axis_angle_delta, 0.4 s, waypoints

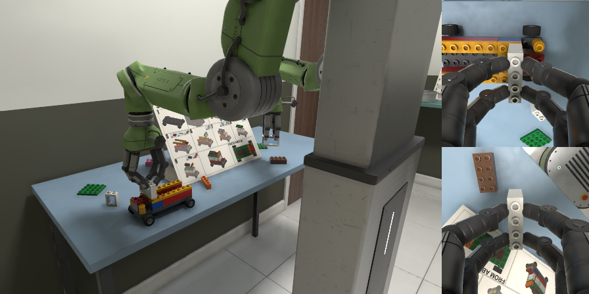R 316 -294 127, 0 -1 -100, -69 72 -1, 10, tips 19 -12 146, 18 13 146, -18 13 146, -18 -12 146. L 329 215 103, 0 0 -100, 3 100 0, 9, tips 18 12 145, 18 -13 145, -18 -13 146, -18 13 146. Base. Camera -284 539 413, 69 -66 -31, -69 -72 0

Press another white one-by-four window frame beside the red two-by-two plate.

right position: 0.0 0.0 0.0; gripper: 0.0; thumb: 0.0 1.6 -0.8; index: 0.0 -2.1 -1.0; middle: 0.0 -2.0 -0.9; ring: 0.0 2.0 -1.0
left position: 0.0 0.0 -0.2; rotation: 0.45 0.52 0.73 0.7; gripper: 0.0; thumb: 0.0 -1.9 -1.0; index: 0.0 2.6 -1.3; middle: 0.0 2.7 -1.4; ring: 0.0 -2.7 -1.4
base: 0.0 0.0 0.0
